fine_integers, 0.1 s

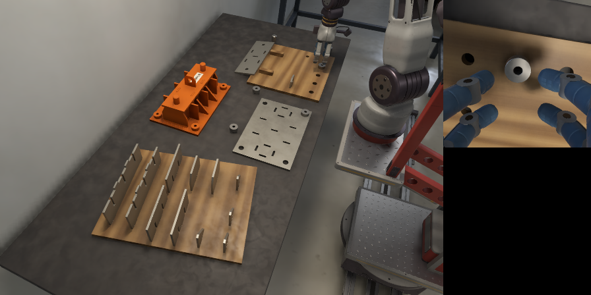R 564 -283 62, 0 0 -100, -18 98 0, 39, tips 18 -28 147, 18 27 147, -18 28 146, -18 -27 147. Base. Camera 469 967 840, 27 -60 -75, -92 -40 0
56351,-28266,6212,-2796,31287,-15,3875,1842,-2769,14660,1842,2706,14652,-1842,2778,14636,-1842,-2723,14662,0,0,0

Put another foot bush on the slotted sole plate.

56389,-28224,5434,-2783,31272,42,3881,1842,-2743,14642,1842,2720,14648,-1842,2787,14631,-1842,-2696,14656,0,25,1
